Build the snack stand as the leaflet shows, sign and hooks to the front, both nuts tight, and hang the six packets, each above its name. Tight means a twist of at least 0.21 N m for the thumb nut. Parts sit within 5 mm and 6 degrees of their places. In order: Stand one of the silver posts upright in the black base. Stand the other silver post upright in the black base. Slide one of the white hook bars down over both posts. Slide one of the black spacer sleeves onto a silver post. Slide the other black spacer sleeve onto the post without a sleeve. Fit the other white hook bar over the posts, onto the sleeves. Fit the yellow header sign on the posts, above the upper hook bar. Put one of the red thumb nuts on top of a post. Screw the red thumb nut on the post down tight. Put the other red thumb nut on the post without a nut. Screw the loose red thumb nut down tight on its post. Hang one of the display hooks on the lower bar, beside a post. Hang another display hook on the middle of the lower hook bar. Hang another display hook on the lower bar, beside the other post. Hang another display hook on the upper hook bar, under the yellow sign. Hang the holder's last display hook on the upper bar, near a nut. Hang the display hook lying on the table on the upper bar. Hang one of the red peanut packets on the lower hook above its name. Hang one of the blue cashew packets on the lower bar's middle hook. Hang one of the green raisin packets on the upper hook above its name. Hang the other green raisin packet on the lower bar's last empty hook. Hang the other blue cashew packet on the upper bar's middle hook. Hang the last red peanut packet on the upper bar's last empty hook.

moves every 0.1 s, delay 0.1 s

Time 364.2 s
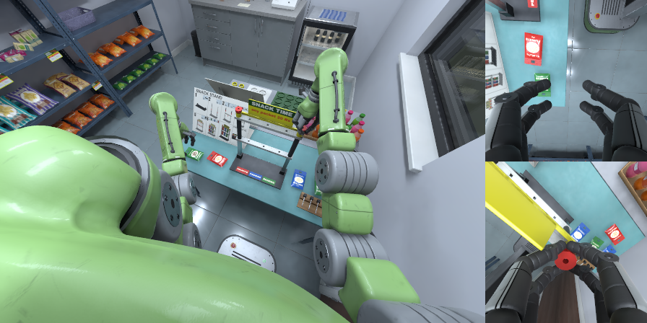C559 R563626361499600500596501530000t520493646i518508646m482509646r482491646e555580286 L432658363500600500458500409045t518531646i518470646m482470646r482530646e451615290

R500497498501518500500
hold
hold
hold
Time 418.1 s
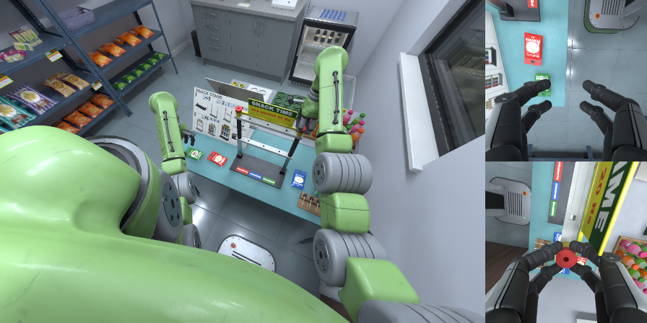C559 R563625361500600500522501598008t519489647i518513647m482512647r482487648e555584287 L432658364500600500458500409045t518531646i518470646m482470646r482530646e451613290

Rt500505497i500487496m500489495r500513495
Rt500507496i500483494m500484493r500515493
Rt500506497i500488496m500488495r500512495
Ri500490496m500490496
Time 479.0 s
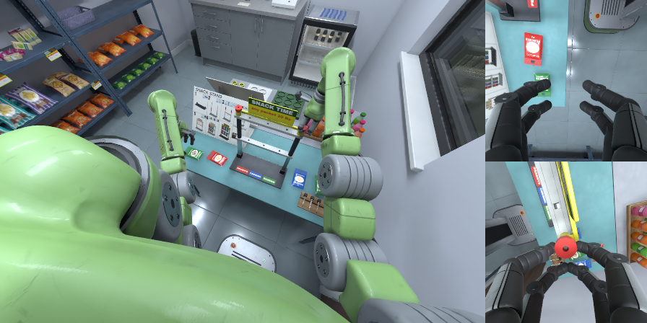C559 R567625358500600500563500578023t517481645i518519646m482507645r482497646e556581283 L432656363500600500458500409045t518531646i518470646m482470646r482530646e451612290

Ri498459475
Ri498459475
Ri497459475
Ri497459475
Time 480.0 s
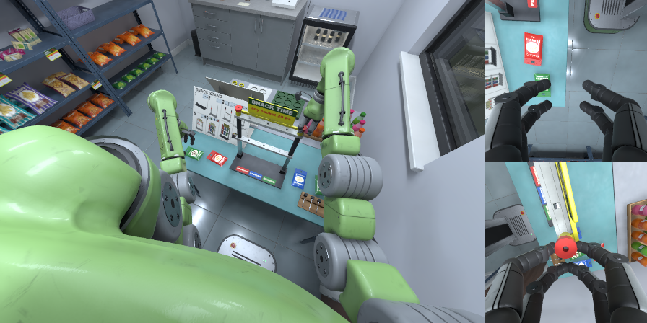C559 R567625358500600500564500577023t517481645i518519645m482507645r482497646e556581283 L432656363500600500458500409045t518531646i518470646m482470646r482530646e451612290

R500499497500503500500i497459475
R501499498500503501500i497459475
R501499498500503501500i497459475
R501499497500503500500t502528486i497459475
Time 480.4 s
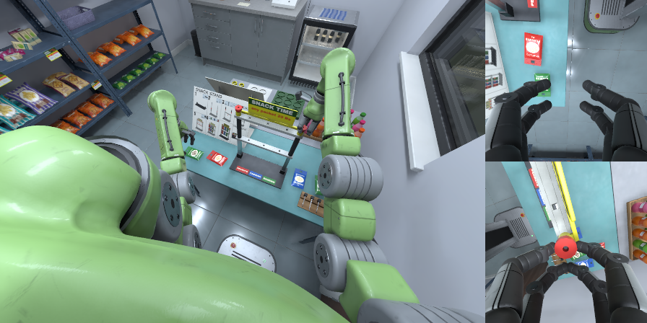C559 R567625358500600500566500575023t517481645i518519645m482507645r482497646e556581283 L432656363500600500458500409045t518531646i518470646m482470646r482530646e451612290

Ri496459475
Ri496459475
Ri496459475
Ri496459475
Ri496459475
Ri496459475
Ri496459475
Ri496459475
Ri496459475
Ri496459475
Ri497459475
Ri497459475
Ri497459475
Ri497459475
Ri497459475
Ri497459475
Ri497459475
Ri497459475
Ri497459475
Ri497459475
Ri497459475
Ri497459475
Ri497459475
R500499498i497459475
R500499498500502500500i497459475
R500499498500503500500i497459475
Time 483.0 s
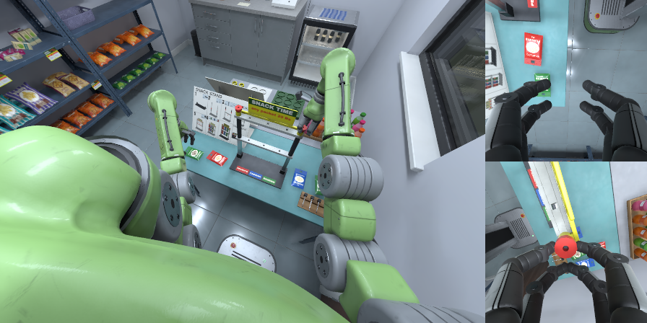C559 R567625357500600500567500574023t519481645i518519645m482507645r482497646e556581283 L432656363500600500458500409045t518531646i518470646m482470646r482530646e451612290

R500499498500503500500i497459475
R500499498500503500500i497459475e501503502
R500499498501504500500i497459475e501506502 Le500500502
Ri497459475e501503502
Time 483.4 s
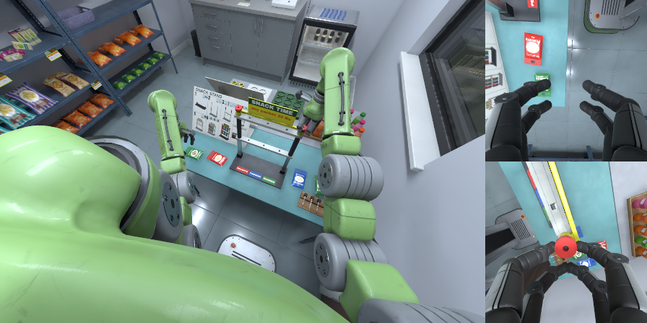C559 R566625358500600500569500572023t519481645i518519645m482507645r482497646e556580283 L432656364500600500458500409045t518531646i518470646m482470646r482530646e451611290

R500499498500503501500i497459475
Ri497459475
R501499498500502500500i497459475
Ri497459475
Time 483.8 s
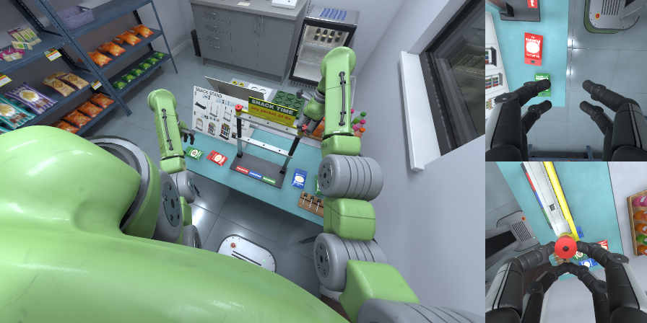C559 R566624358500600500571500570023t518481645i518519645m482507645r482497646e556581283 L432656364500600500458500409045t518531646i518470646m482470646r482530646e451611290

Ri497459475
R500499498500502500500i497459475
Ri497459475
Ri497459475
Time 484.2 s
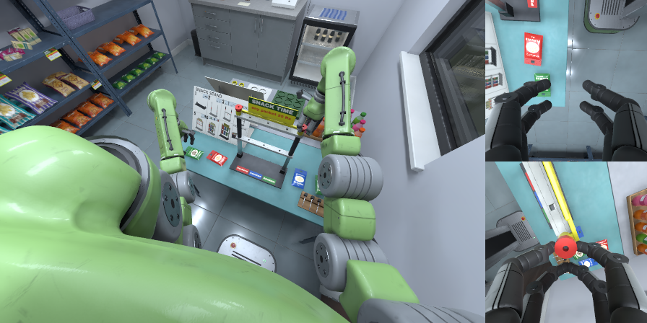C559 R566624358500600500572500569023t519481645i518519645m482507645r482497646e556581283 L432656364500600500458500409045t518531646i518470646m482470646r482530646e451611290

Ri497459475
Ri497459475
Ri497459475
Ri497459475
Rt500528487i497459475
Ri497459475
Ri497459475
Ri497459475
Ri497459475
Ri497459475
Ri497459475
Ri497459475
Ri497459475
Ri497459475
Ri497459475
Ri497459475
Ri497459475
Ri497459475
Ri497459475
Ri497459475
Ri497459475
Ri497459475
Ri497459475
Ri497459475
Ri497459475
Ri497459475
Ri497459475
Ri497459475
Ri497459475
Ri497459475
Ri497459475
Ri497459475
Ri497459475
Ri497459475
Ri497459475
Ri497459475
Ri497459475
Ri497459475
Ri497459475
R500499498500502500500i497459474
R500499498500503500500i497459474
R500499498501503500500i497459475
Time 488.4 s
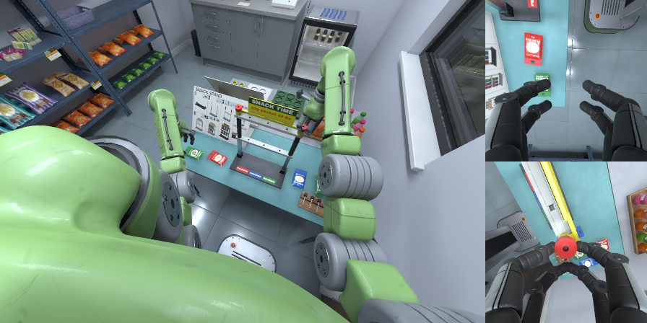C559 R566624358500600500573500568023t518481646i518519645m482507645r482497646e556580283 L432656364500600500458500409045t518531646i518470646m482470646r482530646e451611290

R500499497501503500500i497459475
R500499497500504500500t501528486i497459475
R500499497500504500500i497459475
R501498498500503500500i497459475
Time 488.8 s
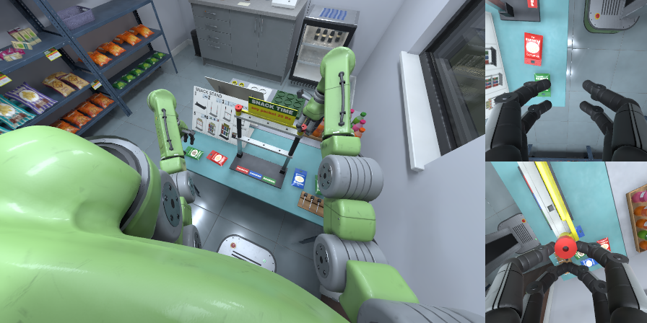C559 R566624357500600500576500565023t518480646i518519645m482507645r482497646e556580283 L432656364500600500458500409045t518531646i518470646m482470646r482530646e451611290

Ri496459475
R500499498500500500500i496459475
Ri496459475
Ri496459475
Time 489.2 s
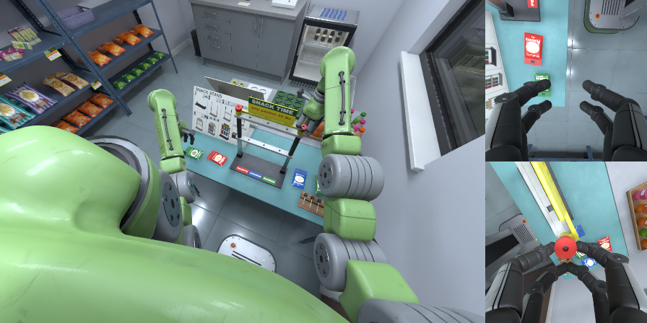C559 R566624357500600500576500565023t518480646i518519645m482507645r482497646e556580283 L432656363500600500458500409045t518531646i518470646m482470646r482530646e451611290

Ri496459475
Ri496459475
Ri496459475
Ri496459475
Ri496459475
Ri496459475
Ri496459475
Ri496459475
Ri496459475
Ri496459475
Ri496459475
Ri496459475
Ri496459475
Ri496459475
Ri496459475
Ri496459475
Ri496459475
Rt501522491i497467483m500469480r500531479
Rt500508498i499488496m500488495r500512495
Rt500499500i500500501m500501500r500499500
Rt500499500i500501500
Rt500498499i500501499m500501499r500499499
Ri500501499m500501499r500499499
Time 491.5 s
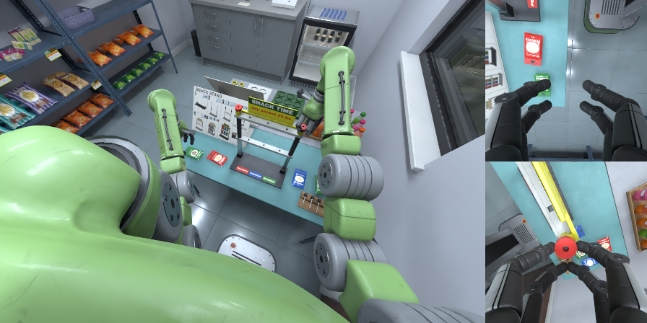C559 R566624357500600500576500565028t517478646i518522646m482509646r482495646e556580283 L432656364500600500458500409045t518531646i518470646m482470646r482530646e451611290

Rt500494500i500505500m500506500r500494500
Rt501490501i500511501m500517501r500483501
Rt501492501m500517501r500478501
Rt501497500i500505500m500513500
Rt500501500i500499500
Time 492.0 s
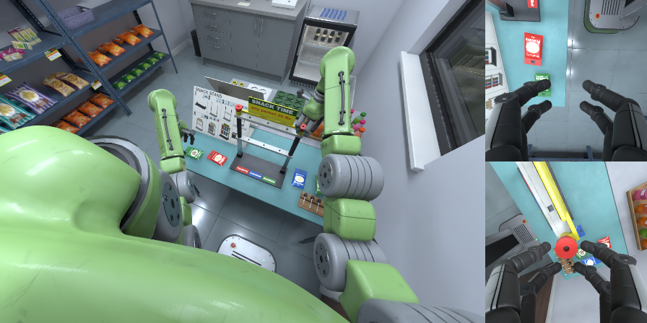C559 R566624357500600500577500564045t518469646i518531647m482522647r482481647e556580283 L432656364500600500458500409045t518531646i518470646m482470646r482530646e451611290

Rt500503500i500497500m500503500
Ri500497500
hold
hold
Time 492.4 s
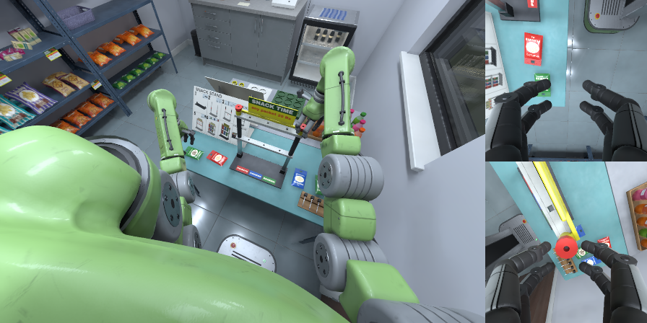C559 R566624357500600500577500564042t518472646i518529646m482528646r482472647e556580283 L432656364500600500458500409045t518531646i518470646m482470646r482530646e451611290

hold
hold
R501500498
hold
R501500498
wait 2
R506499491500498500500
R513500483500497500500
R519502477500494500500
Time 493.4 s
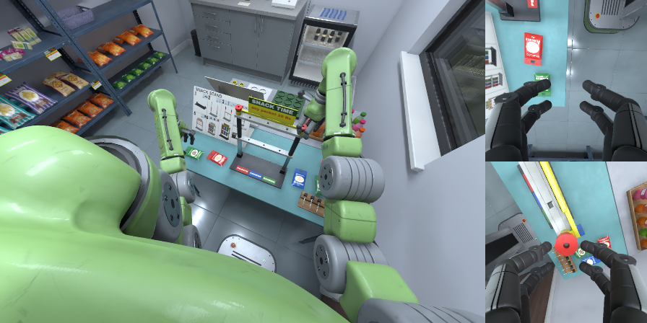C559 R568624355500600500575500566041t518472646i518529646m482528646r482472647e557580282 L432656364500600500458500409045t518531646i518470646m482470646r482530646e451611290

R522504476500490500500
R519508478500486500500
R516512482500484501500
R514514484499482500500
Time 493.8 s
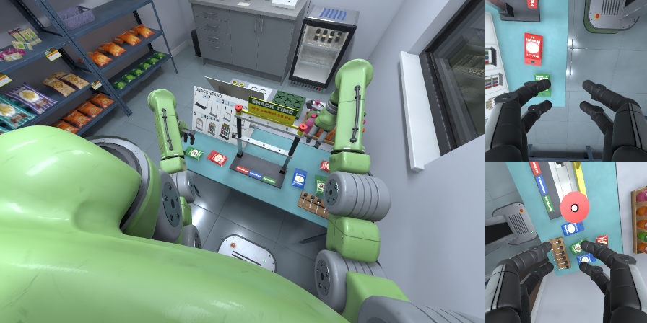C559 R575627347500600501564499577041t518472646i518529646m482528646r482472647e559585275 L432655364500600500458500409045t518531646i518470646m482470646r482530646e451611291

R513514484499482500500e505510489
R512515484500482500500
R512516484500482500500e503510487
R510518484500482499500
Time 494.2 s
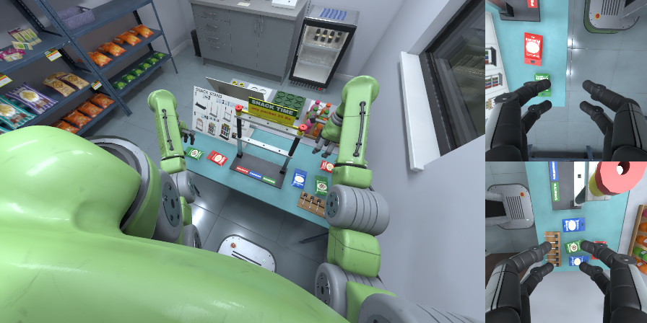C559 R580634340500600501541500591041t518472646i518529646m482528646r482472647e561591269 L432656364500600500458500409045t518531646i518470646m482470646r482530646e451611290

R509519484500482498500
R507521486501482497500
R505521488501482496500
R504522488501483495500
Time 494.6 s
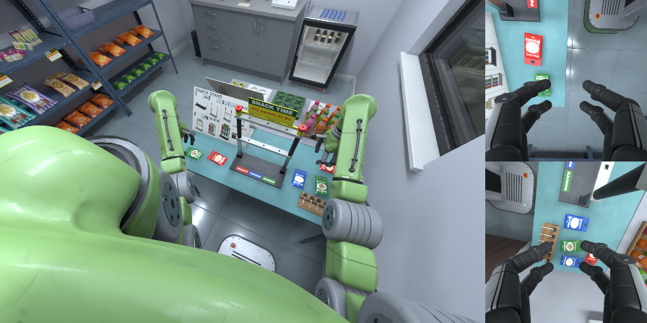C559 R584643335503600502516498599041t518472646i518529646m482528646r482472647e561599263 L432657364500600500458500409045t518531646i518470646m482470646r482530646e451612291

R503522488501483494500
R503524488501483494500
R503525488501482494500
R503525488502482495500
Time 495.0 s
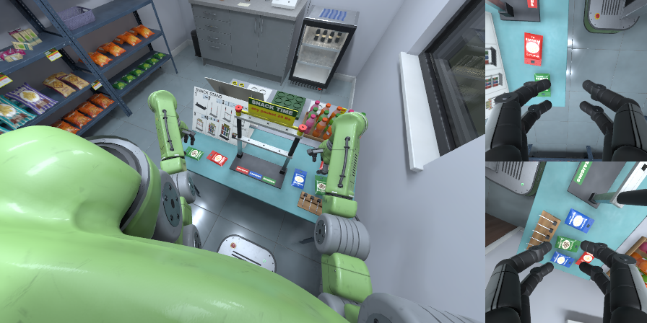C559 R585653330510599504490497599041t518472646i518529646m482528646r482472647e558610257 L432657364500600500458500409045t518531646i518470646m482470646r482530646e451612291

R503524489502483495500
R503524489502483494500
R502523488502482494500
R503524488502482494500
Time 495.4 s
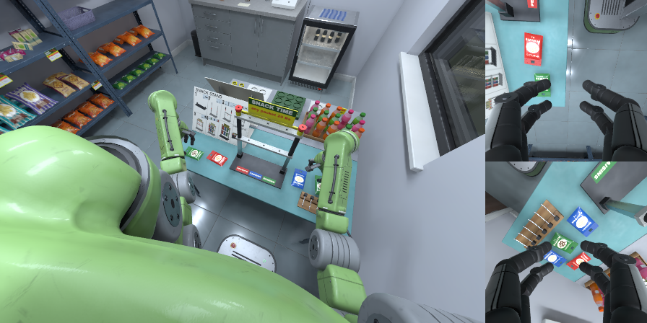C559 R586663327516598510464496593041t518472646i518529646m482528646r482472647e556620249 L432657364500600500458500409045t518531646i518470646m482470646r482530646e451612291

R504525489502483494500
R504526490502483494500
R503528490502483495500
R502531490502484495500
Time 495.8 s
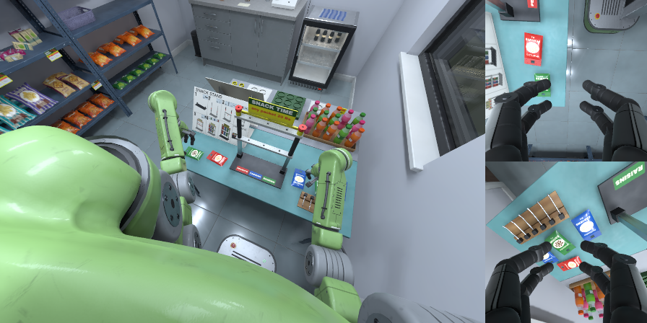C559 R588674323521596517442498581041t518472646i518529646m482528646r482472647e554628240 L432657364500600500458500409045t518531646i518470646m482470646r482530646e451612291

R502533491503485495500
R500536492505485495500
R497539493506486495500
R496541493506487496500
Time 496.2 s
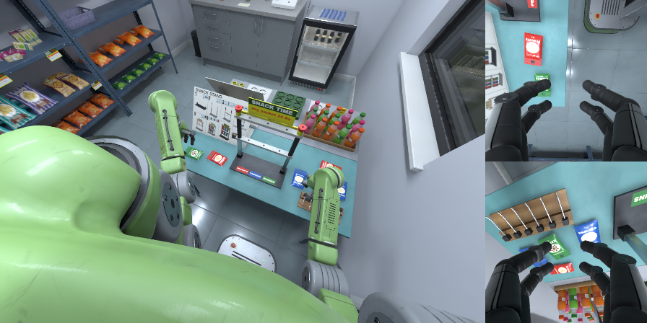C559 R588689320523594527425499566041t518472646i518529646m482528646r482472647e551634231 L432657364500600500458500409045t518531646i518470646m482470646r482530646e451612291

R497542494506487496500
R498541495506489496500
R498536496505490497500
R499528497504492498500
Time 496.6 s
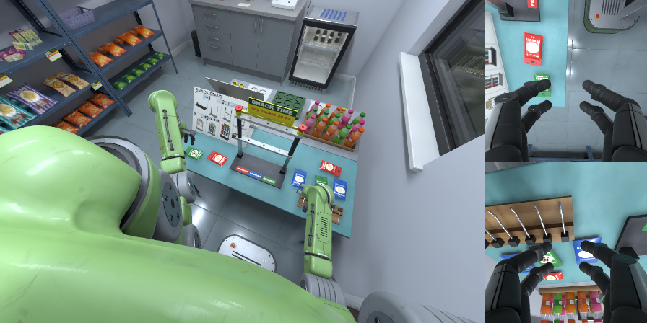C559 R587706319523590537415500552041t518472646i518529646m482528646r482472647e549638223 L432657364500600500458500409045t518531646i518470646m482470646r482530646e451612291

R500519497503495499500
R500510498502498499500
hold
hold
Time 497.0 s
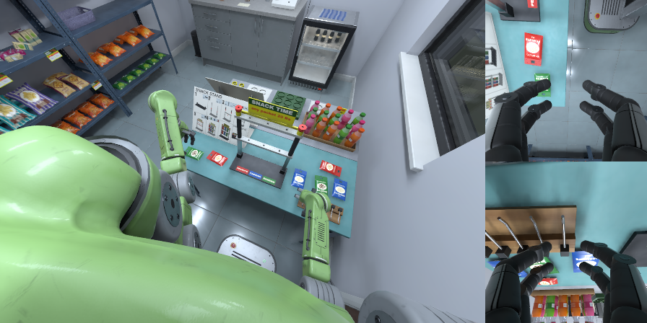C559 R587713318522588541411500546041t518472646i518529646m482528646r482472647e548640221 L432657364500600500458500409045t518531646i518470646m482470646r482530646e451612291

hold
R500499499
hold
R500499500
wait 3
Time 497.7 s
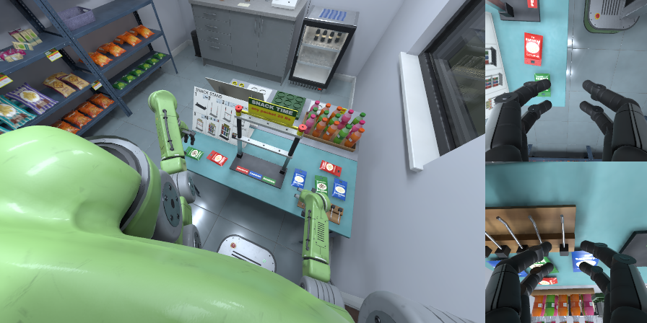C559 R586713319522588541411500546041t518472646i518529646m482528646r482472647e548640221 L432657364500600500458500409045t518531646i518470646m482470646r482530646e451612291

R500501499t500504500i500495500m500495500r500506500
R500502499i500490500
R501504499t500504500i500495500m500495500
R501505499t500504500i500495500m500495500r500506500
R501505499t500504500i500497500m500495500r500504500
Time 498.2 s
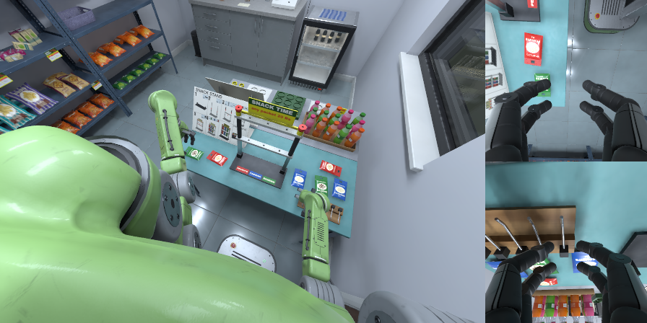C559 R587714319522588542411500546030t518476646i518522646m482524646r482477647e548640221 L432657364500600500458500409045t518531646i518470646m482470646r482530646e451612291

R501506499t500504500
R501506499t500505499i500491498m500491498r500510497
R501506499t500501500i500499500m500499500r500501500
R501505499500499500500
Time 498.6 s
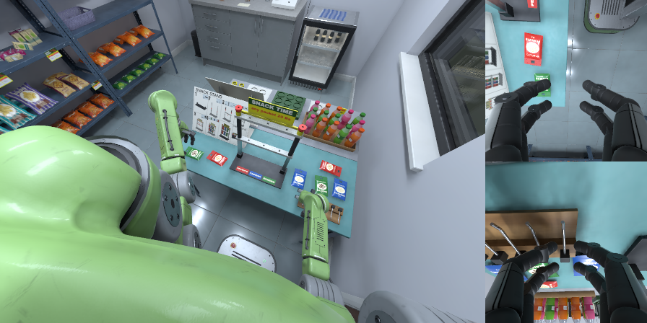C559 R587717319522588541411500546021t518481646i518518646m482518646r482482646e549640222 L432657364500600500458500409045t518531646i518470646m482470646r482530646e451612291

R501505499t500499501r500496501
R501506499
R501506499
R501504499
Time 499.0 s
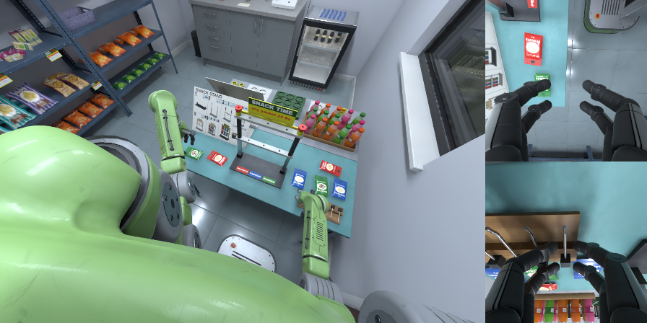C559 R587719319521588542411500546022t518481647i518518646m482518646r482482647e549641223 L432657364500600500458500409045t518531646i518470646m482470646r482530646e451612291

R500504499
Rr500497501
R501499499r500496501
Rr500495502
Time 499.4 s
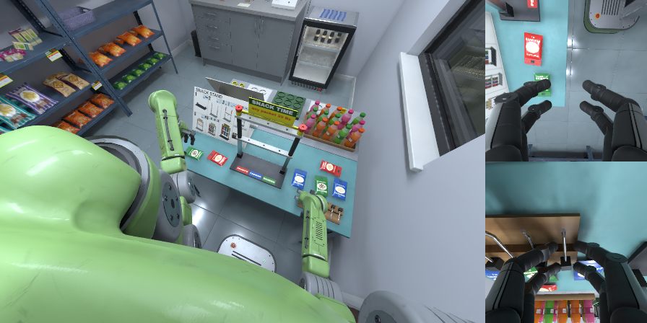C559 R588720319522588542411501545022t518481647i518518646m482518646r482484646e549641223 L433657364500600500458500409045t518531646i518470646m482470646r482530646e452612291

hold
Rr500495501
Rr500496501
Rr500496501
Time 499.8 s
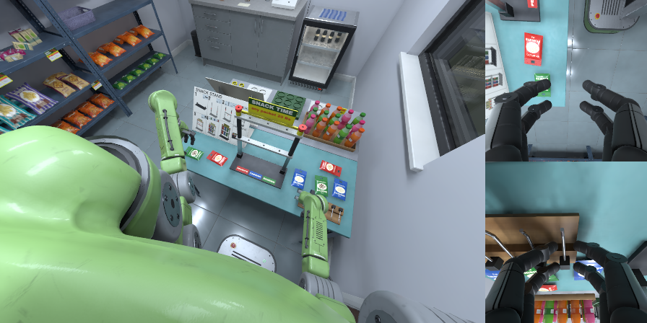C559 R587720319522588541411500545022t518481647i518518646m482518646r482482647e549641223 L432657364500600500458500409045t518531646i518470646m482470646r482530646e451612291

hold
hold
R500501499500500499500
R500500498499500497500
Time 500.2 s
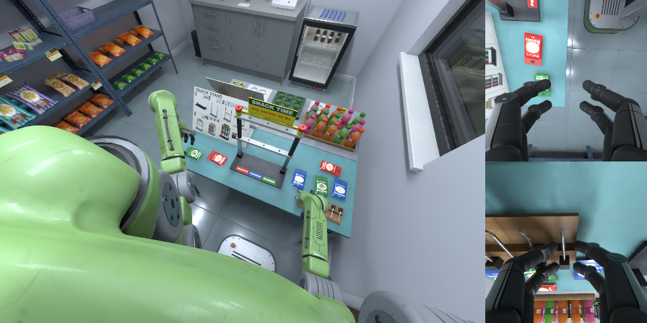C559 R588720319522588541411500545022t518481647i518518646m482518646r482481647e549641223 L432657364500600500458500409045t518531646i518470646m482470646r482530646e451612291

R500500498498501497500
R500500497498501497500
R499501497499500497500
R499502497499500497500r500498500
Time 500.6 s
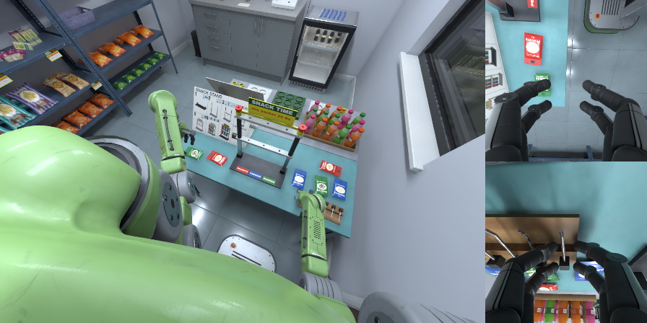C559 R587720318526588539411505546022t518481647i518518646m482518646r482480647e549641223 L432657364500600500458500409045t518531646i518470646m482470646r482530646e451612291

R500501497499500498500
Rr500499500
hold
hold
